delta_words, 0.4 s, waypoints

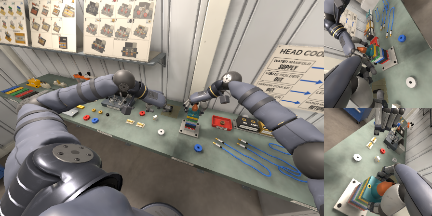R 168 398 412, 0 100 0, -94 0 34, 51, tips 15 14 124, 24 79 125, 7 80 125, -10 43 56, -22 42 51. L -17 364 381, 4 95 31, -100 3 4, 25, tips 16 -19 107, 17 -74 107, 6 -44 74, -10 -40 66, -22 -39 59. Base. Head 33 42. Camera 537, 0 66 75, 100 0 0

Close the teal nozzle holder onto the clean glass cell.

R left 1 down 1 tipaway 0 close 14t507557475i497469492m499471490r500499500l501500500 L right 1 down 1 away 2 tipaway 0 open 1t500500500i500499500m500500500r500500499l500500500 B500500500 E498500
